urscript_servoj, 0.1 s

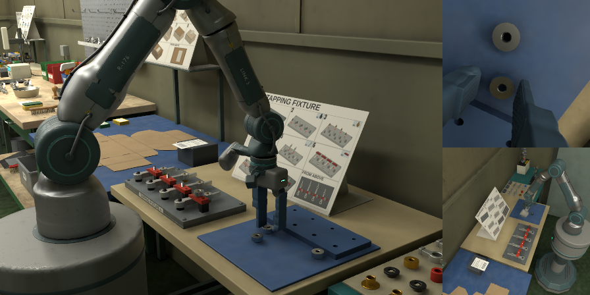R joints 18 33 122 0 26 -24, 459 -137 25, -1 0 -100, -11 99 0, 40. Torso joints 225. Base. Camera -344 -984 560, 60 75 -28, 78 -63 -3
servoj([0.3088, 0.5710, 2.1269, -0.0032, 0.4479, -0.4130])
rq_move(142)
set_torso([0.225])
set_base([0.000, 0.000, 0.0000])

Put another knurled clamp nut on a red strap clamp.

servoj([0.3142, 0.5978, 2.1280, -0.0035, 0.4168, -0.4177])
